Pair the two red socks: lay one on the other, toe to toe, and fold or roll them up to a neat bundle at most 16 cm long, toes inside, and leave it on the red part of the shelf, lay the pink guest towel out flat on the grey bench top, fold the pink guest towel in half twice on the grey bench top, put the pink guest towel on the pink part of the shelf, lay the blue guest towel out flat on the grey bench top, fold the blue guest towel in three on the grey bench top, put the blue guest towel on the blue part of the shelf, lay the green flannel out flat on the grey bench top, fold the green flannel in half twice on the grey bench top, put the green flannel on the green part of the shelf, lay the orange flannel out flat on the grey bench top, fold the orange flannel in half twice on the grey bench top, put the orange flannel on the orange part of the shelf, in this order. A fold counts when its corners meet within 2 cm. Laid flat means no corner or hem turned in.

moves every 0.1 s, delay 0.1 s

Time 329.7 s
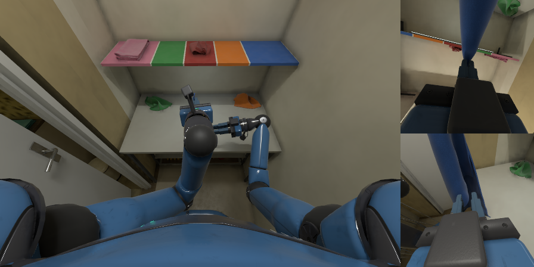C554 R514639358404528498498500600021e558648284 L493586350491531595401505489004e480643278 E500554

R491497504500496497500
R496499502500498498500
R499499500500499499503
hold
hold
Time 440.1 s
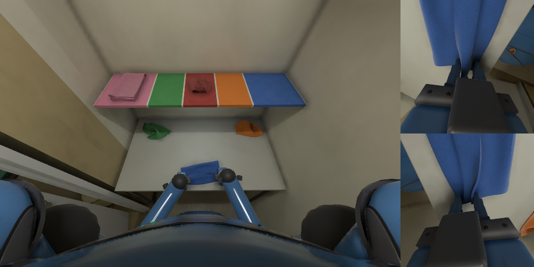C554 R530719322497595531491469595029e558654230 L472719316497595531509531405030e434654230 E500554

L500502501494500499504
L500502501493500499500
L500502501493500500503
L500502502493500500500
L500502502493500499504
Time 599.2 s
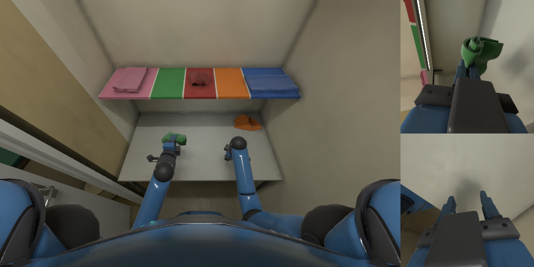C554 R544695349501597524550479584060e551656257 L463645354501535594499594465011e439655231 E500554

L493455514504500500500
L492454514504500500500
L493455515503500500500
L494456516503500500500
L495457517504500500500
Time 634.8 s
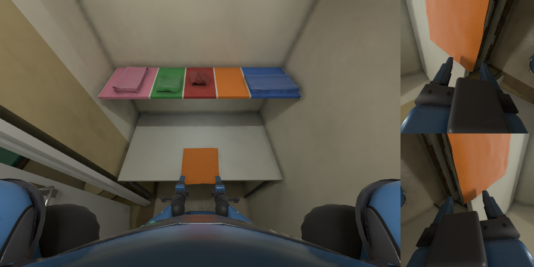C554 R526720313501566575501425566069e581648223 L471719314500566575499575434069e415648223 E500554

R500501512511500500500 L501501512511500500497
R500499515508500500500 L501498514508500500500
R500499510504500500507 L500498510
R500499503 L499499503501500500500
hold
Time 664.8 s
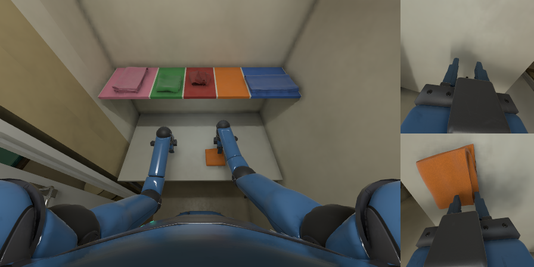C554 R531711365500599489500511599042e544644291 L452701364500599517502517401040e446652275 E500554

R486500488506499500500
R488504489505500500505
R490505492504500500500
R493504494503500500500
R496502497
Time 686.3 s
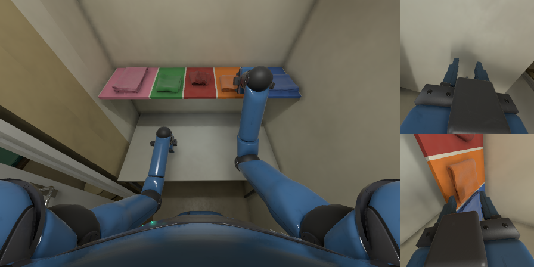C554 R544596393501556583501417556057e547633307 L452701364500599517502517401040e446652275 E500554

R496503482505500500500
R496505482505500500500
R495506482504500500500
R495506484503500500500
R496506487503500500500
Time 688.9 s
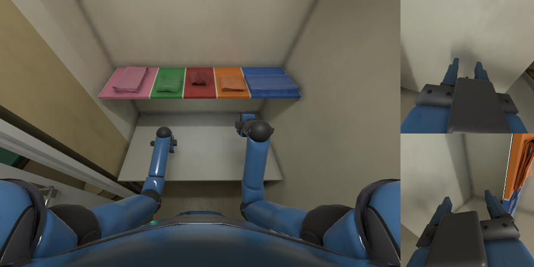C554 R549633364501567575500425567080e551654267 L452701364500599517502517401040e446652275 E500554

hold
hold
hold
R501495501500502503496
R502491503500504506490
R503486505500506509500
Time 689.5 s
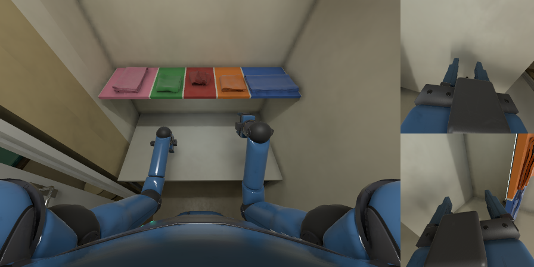C554 R549632364500567574504426567080e551654269 L452701364500599517502517402040e446652275 E500554

R503482506501507512482
R503480507501508513500
R503480509501508514486
R503480510501508515500
R503481510501509515493
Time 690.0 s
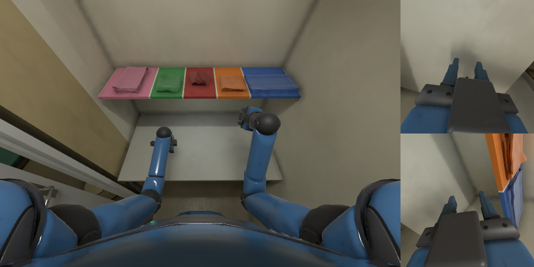C554 R551623368495565576531429563054e553650280 L452701364500599517502517401040e446652275 E500554

R503482510501509515500
R502484510501508514492
R502484510501508514500
R502485510501509515497
R502486510499508515500
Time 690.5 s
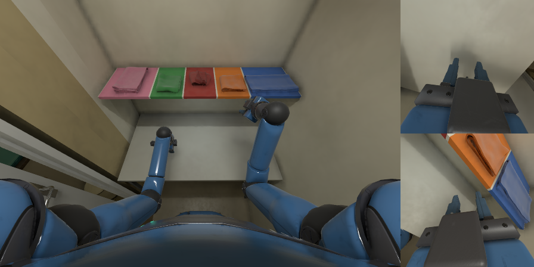C554 R552613374490562578559440555036e555646288 L452701364500599517502517401040e446652275 E500554

R503486510497508515497
R502486511496508515500
R501486511496507515497
R501487511496507514500
R502487512496508514496
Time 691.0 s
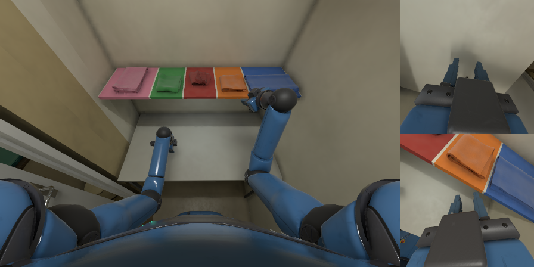C554 R553606380484562576581464547030e559639299 L452701364500599517502517401040e446652275 E500554

R502488513496508515500
R502489514496507515497
R501490515496507515500
R501491515496507515497
R501493516496508515500
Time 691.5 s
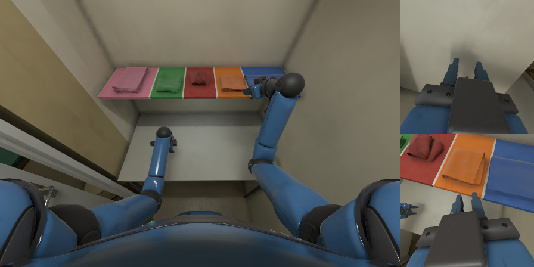C554 R554600387477563574593492536020e562633307 L452701364500599517502517402040e446652275 E500554

R501495517496507514500
R500498519496506512500
R501502522494504509496
R500508525493501505500
R500514527493500502500
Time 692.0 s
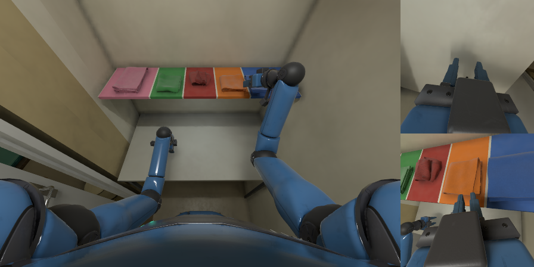C554 R555599399471564571595516525016e564627313 L452701364500599517502517402040e446652275 E500554

R499515523494499501500
R499511517496499500500
R499506509
R500501502500500500500
hold
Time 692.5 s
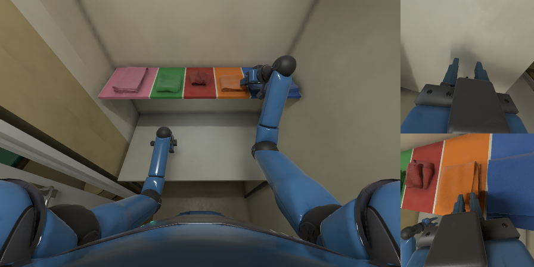C554 R555605408469569565595519525016e564623316 L452701364500599517502517401040e446652274 E500554

hold
R500504501
R500508502
R500509502
R501507502
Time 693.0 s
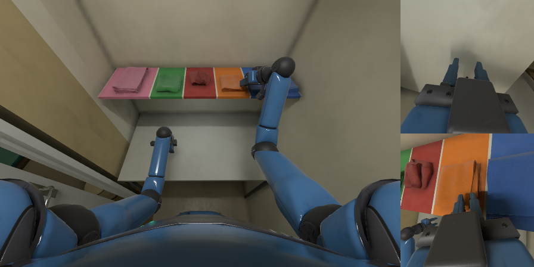C554 R555608408469569565595519525016e564624315 L452701364500599517502517401040e446652275 E500554

R501507502
R501507501500500500497
R501505501499500501500
R502503501499500502494
R503502501499500502500
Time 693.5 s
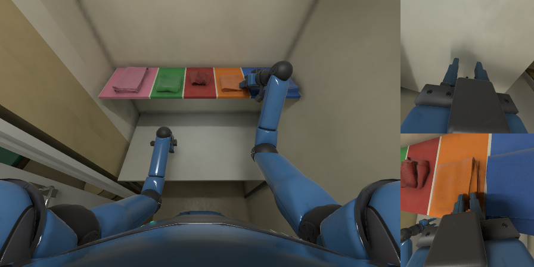C554 R555610409468569565595521525016e564625315 L452701364500599517502517402040e446652275 E500554

R503502502499500502495
R504502502499500502500
R504502501499500502497
R504502501499501502500
R503502501499501502500
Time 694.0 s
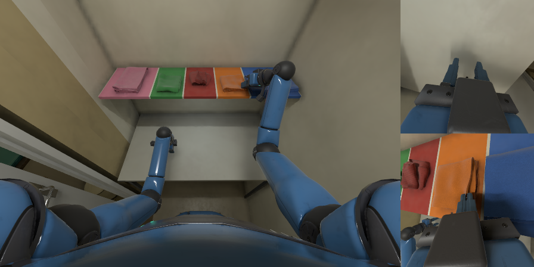C554 R556610410465569564594525525003e566624315 L452701364500599517502517402040e446652275 E500554

hold
hold
R502502500500500500509
hold
hold
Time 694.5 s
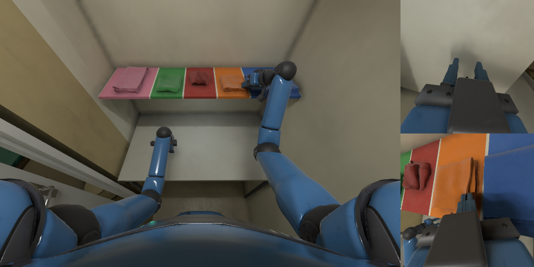C554 R557610410464568564593526525003e566624315 L452701364500599517502517402040e446652275 E500554

hold
hold
hold
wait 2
R501500500
R501497500
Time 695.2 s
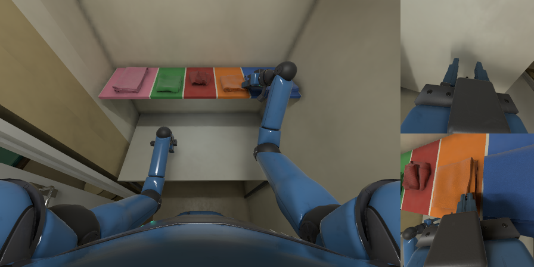C554 R557610410464568564593526525004e566624315 L452701364500599517502517402040e446652275 E500554

R501494500499500499500
R500492500500500498500
R500490498500500498500
R499489496501500498500
R499492497501500498500
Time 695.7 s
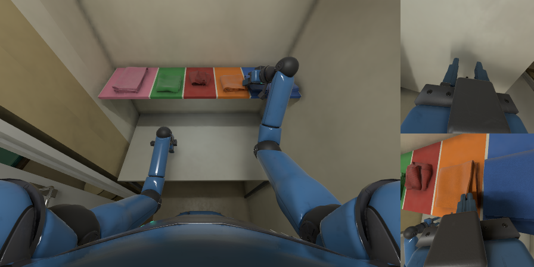C554 R557606409466569564594524525003e566622316 L452701364500599517502517401040e446652275 E500554

hold
hold
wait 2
R502503501
R503506503
R502506503
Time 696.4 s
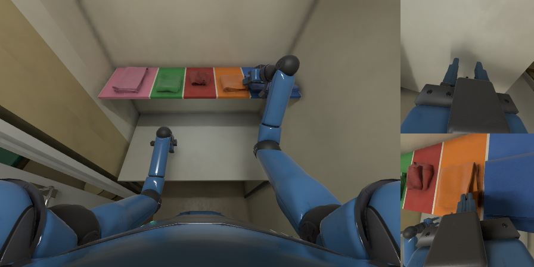C554 R557606409467569564594523525003e566622316 L452701364500599517502517401040e446652275 E500554

R501505502
R500504501
R500504501500500500514
R501502501500500500505
R502500500500500499507
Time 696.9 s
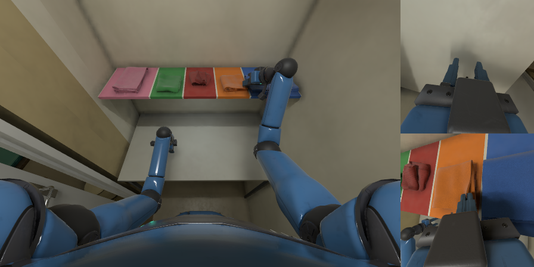C554 R558609410466569564594523525003e566623316 L452701364500599517502517401040e446652275 E500554

R502499500
R502499501500500499500
R503497501500500499500
R503495501501500498500
R501493500501500498500
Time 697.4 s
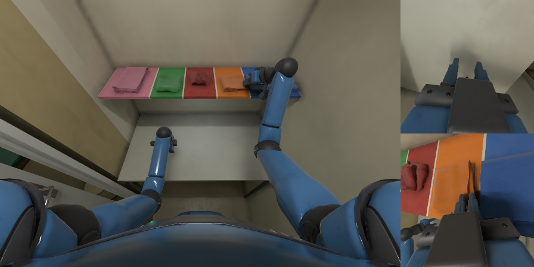C554 R559608411468570564595521525010e566622316 L452701364500599517502517401040e446652275 E500554

R499490498501500498505
R498487496501500497500
R497486495
R498491496500500498500
hold
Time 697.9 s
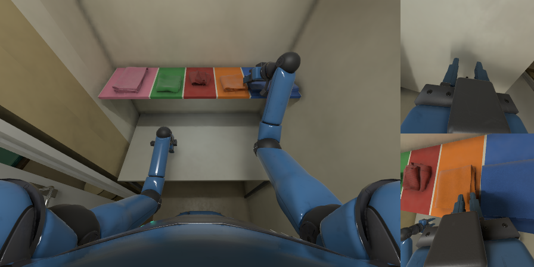C554 R558602409471570565595516525015e566620318 L452701364500599517502517401040e446652275 E500554

R500499500500500500500
hold
R500500499500500500505
R500499499501498497500
R499498498502496495506
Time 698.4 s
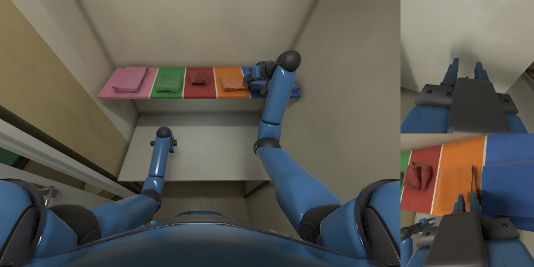C554 R558602409472570565595514526015e565620318 L452701364500599517502517401040e446652275 E500554

R498496497503495492500
R497496497504493489504
R496496497505492488500
R496496497505491487504
R496495496505491486500
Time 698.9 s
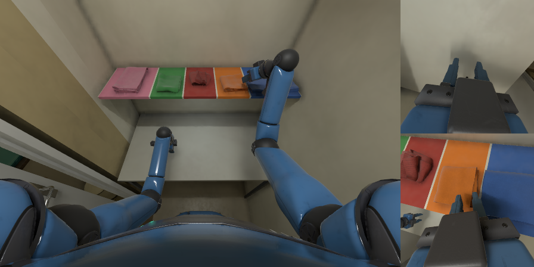C554 R557600408477570567592493539029e563620318 L452701364500599517502517401040e446652275 E500554

R496495496505491486505
R496495496505491486500
R496495497505491487504
R496496497506491487500
R496496496506490486504
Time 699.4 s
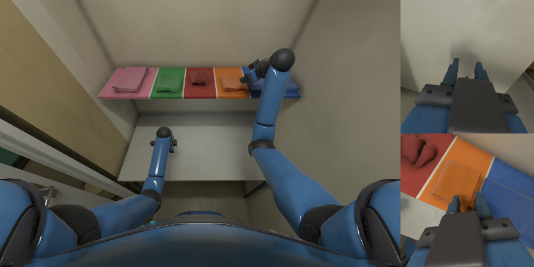C554 R555597406483569571578465552038e560622318 L452701364500599517502517401040e446652275 E500554

R496496496505490486500
R496496497504491487504
R496496497504491487500
R495496496504490487504
R495496496504490487500
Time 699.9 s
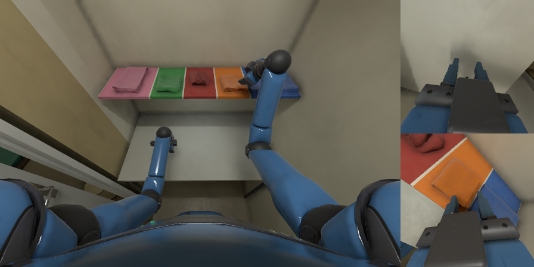C554 R552595404487566574555443561050e557623317 L452701364500599517502517401040e446652275 E500554

R495496496504490486504
R495496496504490486500
R495496496505490487504
R495496497504491488500
R496497497503492489500
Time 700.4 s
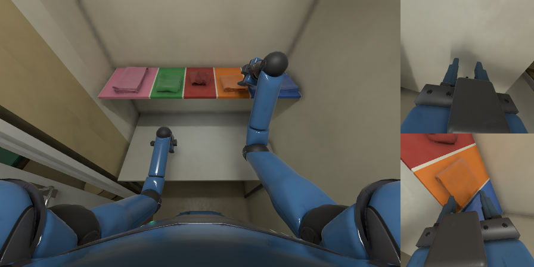C554 R550593402489563577527428564058e554625316 L452701364500599517502517401040e446652275 E500554

R497497498503494491500
R498499498502495493500
R499499499
R499499500501499499505
R500500500
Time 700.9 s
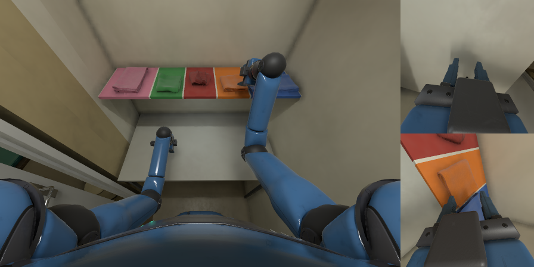C554 R549593401490562578514423563058e553625315 L452701364500599517502517401040e446652275 E500554

hold
hold
R500499500500500500504
R500499500500500500497
hold
hold
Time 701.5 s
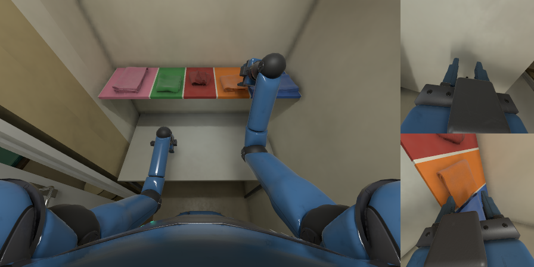C554 R549593401490562578514423562063e554625315 L452701364500599517502517401040e446652275 E500554

R500500490501500500500 L499497499501500500504
R500501479503500499508 L499495498501500500512
R500505469504500497500 L498493496501500500500
R500509462505500496514 L497490495502500500520
R500514460506500496500 L496489495502500500500
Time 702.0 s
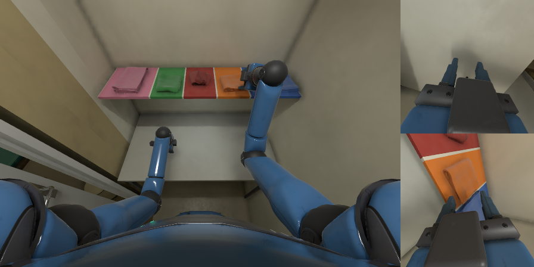C554 R549594391492558581512420559060e553633307 L451699363500598519502519402058e446653272 E500554

R500518462506500495517 L496489495502500500509
R501524468503501495500 L495488495502500500500
R502530474498501495506 L495489494502500500509
R502536479495500495500 L496490495502500500500
R501540481494500495503 L496490496502500500508
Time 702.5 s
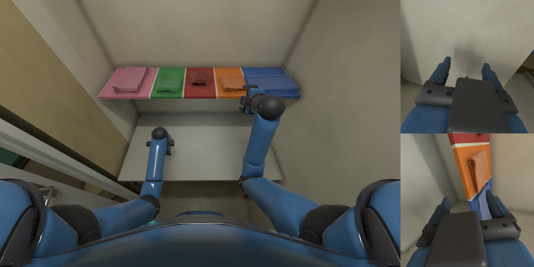C554 R549607374497555583505417555085e551647287 L448693360500597523502523403078e445654269 E500554

R501542482494501496500 L496489496
R502543483493501497500 L496490495501500500504
R503542484491500499500 L497493496501500500500
R503540484489500500500 L498495498501500500500
R503538486489500500500
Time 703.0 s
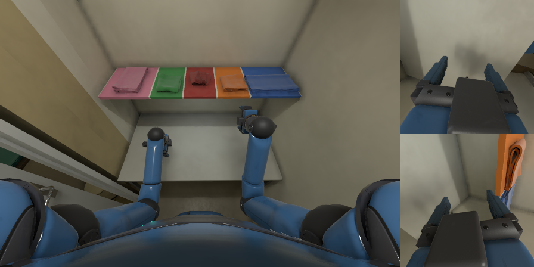C554 R550630364501566575501425566088e551654269 L446688358500597525502525403090e445654267 E500554

R503537488490500500504 L500499500
R503530491492500500500
R503521494495500500500
R502511497497500500500
R501503499499500500504
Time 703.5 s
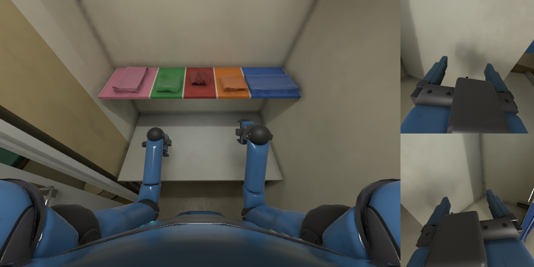C554 R552646359501576564501436576092e552655262 L446688358500597526502526403090e445654267 E500554

R500500500500500500497
hold
R500499500
hold
hold
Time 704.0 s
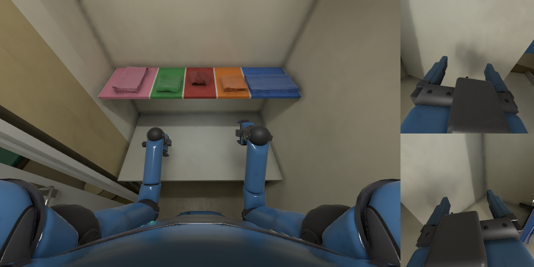C554 R552646359501577564501436577089e552655262 L446688358500597526502526403090e445654267 E500554

hold
hold
hold
hold
hold
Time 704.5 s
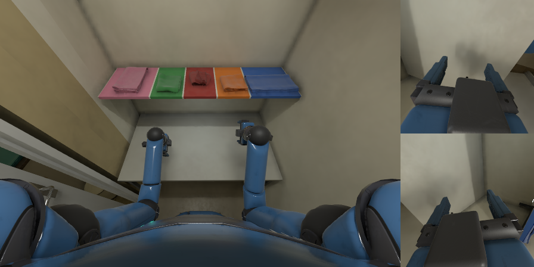C554 R552646359501577564501436577089e552655262 L446688358500597526502526403090e445654267 E500554

hold
hold
hold
hold
hold
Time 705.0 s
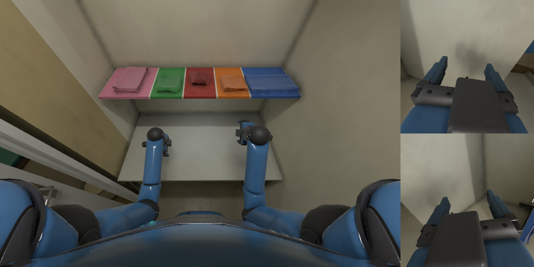C554 R552646359501577564501436577089e552655262 L446688358500597526502526403090e445654267 E500554

done
